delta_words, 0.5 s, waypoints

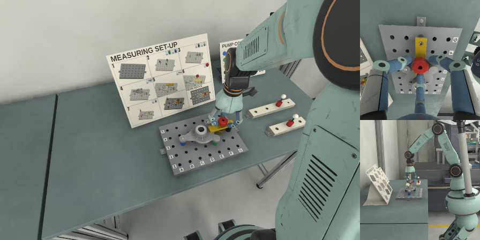R 162 522 406, 0 100 0, -15 0 -99, 41, tips 0 -28 147, 24 14 146, -25 14 146. Base. Head -18 52. Camera 624, 0 79 62, 100 0 0

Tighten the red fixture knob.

R right 0 cw 9 close 11t500503500i497497500m507497500 B499500500 E501500
